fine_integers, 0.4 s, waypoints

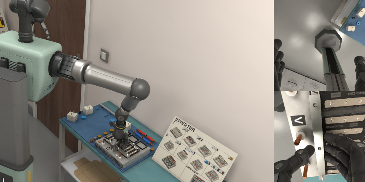R 234 -474 79, 4 -2 -100, 90 -43 4, 18, tips 0 -18 144, 23 18 146, 0 18 146, -23 17 146. L 438 209 547, 0 0 -100, 0 -100 0, 126, tips 0 76 145, 23 -74 147, 0 -74 147, -23 -74 147. Base. Camera -1084 -878 1239, 84 22 -49, 33 -93 14
23351,-47403,7903,26279,16511,279,1827,0,-1775,14383,2303,1754,14605,0,1822,14616,-2303,1726,14620,43788,20878,54678,-31406,-12,35,12610,0,7575,14486,2303,-7408,14653,0,-7408,14653,-2303,-7408,14653,0,0,0

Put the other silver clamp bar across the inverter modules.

24411,-46740,10625,26218,16720,228,2494,0,-2276,14482,2303,2173,14607,0,2173,14615,-2303,2214,14619,43763,20970,54687,-31417,-13,16,12610,0,7575,14486,2303,-7408,14653,0,-7408,14653,-2303,-7408,14653,-1,0,-1
